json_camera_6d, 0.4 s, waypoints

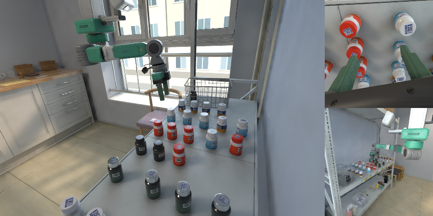R 10 -63 808, 19 91 36, 29 -40 87, 70. Base. Camera 457, -6 -91 -40
{"arm": {"position": [0.010, -0.063, 0.808], "rotation": [-0.938, 0.061, 0.341, 0.289, -0.405, 0.867], "gripper": 0.070}, "base": [0.000, 0.000, 0.000]}

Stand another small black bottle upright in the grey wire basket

{"arm": {"position": [-0.053, 0.000, 0.712], "rotation": [-0.929, 0.098, 0.356, 0.290, -0.403, 0.868], "gripper": 0.070}, "base": [0.000, 0.000, 0.000]}
